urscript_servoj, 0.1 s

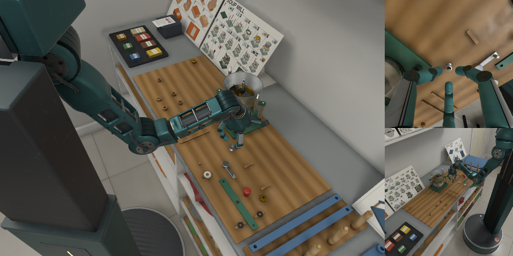R joints 66 18 94 18 -76 154, 295 -408 71, 0 0 -100, -77 63 0, 32, tips 0 -24 152, 21 12 153, -21 12 153. Torso joints 716. Base. Camera -348 -338 864, 65 8 -76, 13 -99 0
servoj([1.1561, 0.3183, 1.6340, 0.3068, -1.3183, 2.6912])
rq_move(200)
set_thumb([0.000, -0.024, 0.152])
set_index([0.021, 0.012, 0.153])
set_middle([-0.021, 0.012, 0.153])
set_torso([0.716])
set_base([0.000, 0.000, 0.0000])

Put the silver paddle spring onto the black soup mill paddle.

servoj([1.1542, 0.3097, 1.6199, 0.3024, -1.2937, 2.6939])
set_base([0.000, 0.000, 0.0004])
